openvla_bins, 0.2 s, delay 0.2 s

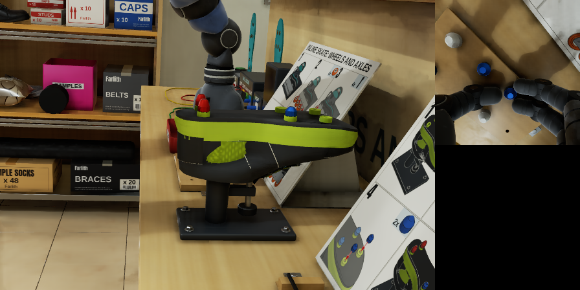R -5 50 1131, -4 97 25, 76 19 -62, 14, tips 0 -19 158, 15 17 160, -15 17 160. Base. Camera 359, 7 -96 -26

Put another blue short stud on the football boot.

128 129 129 128 128 128 23 128 128 128 128 128 128 128 128 128 128 128 128
